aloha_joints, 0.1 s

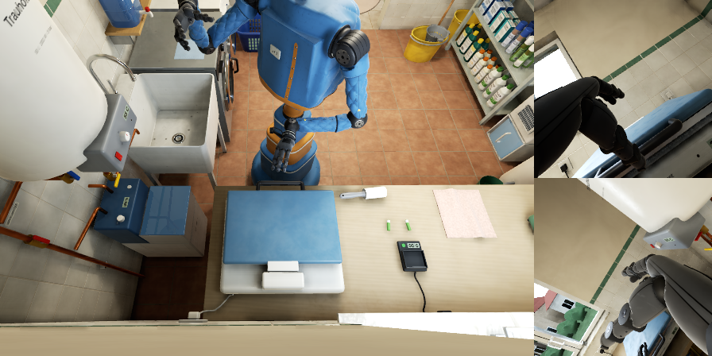R joints 44 25 0 129 -108 73 -82, 434 -122 1496, -1 100 4, 99 1 -12, 96, tips 17 -13 122, 29 106 124, 6 107 125, -18 107 121. L joints -6 26 -39 112 -77 -74 91, 435 273 1049, 71 42 -56, -48 -29 -83, 96, tips 17 13 122, 29 -106 123, 6 -107 125, -18 -107 121. Torso joints 555. Camera 883 652 2075, -33 -32 -89, -70 71 0
[-0.102, 0.452, -0.674, 1.953, -1.352, -1.286, 1.593, 1.00, 0.017, 0.013, 0.122, 0.029, -0.106, 0.123, 0.006, -0.107, 0.125, -0.018, -0.107, 0.121, 0.767, 0.437, -0.009, 2.250, -1.888, 1.281, -1.440, 1.00, 0.017, -0.013, 0.122, 0.029, 0.106, 0.124, 0.006, 0.107, 0.125, -0.018, 0.107, 0.121, 0.555]

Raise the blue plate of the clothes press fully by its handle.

[-0.113, 0.454, -0.698, 1.925, -1.351, -1.310, 1.617, 1.00, 0.017, 0.013, 0.122, 0.029, -0.106, 0.124, 0.006, -0.107, 0.125, -0.018, -0.107, 0.121, 0.763, 0.436, -0.009, 2.250, -1.889, 1.279, -1.442, 1.00, 0.017, -0.013, 0.122, 0.029, 0.106, 0.124, 0.006, 0.107, 0.125, -0.018, 0.107, 0.121, 0.556]
